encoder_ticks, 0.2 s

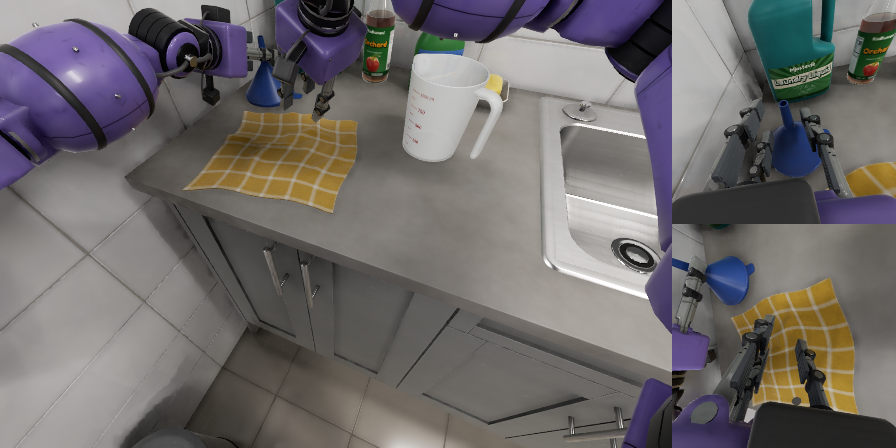R joints 108 76 -59 112 -106 83 -54, 667 -167 92, 47 2 -88, -79 -43 -43, 38. L joints 109 39 -64 66 -117 26 -161, 887 -128 96, 70 -61 -37, -66 -75 0, 49. Torso joints 344. Camera 198 -29 353, 59 -24 -78, -37 -93 0
3277,2916,1380,3323,843,2996,1433,38,3286,2491,1320,2794,711,2345,214,49,344

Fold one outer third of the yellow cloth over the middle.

3291,2922,1376,3229,946,3040,1227,38,3282,2500,1322,2810,698,2349,227,49,344
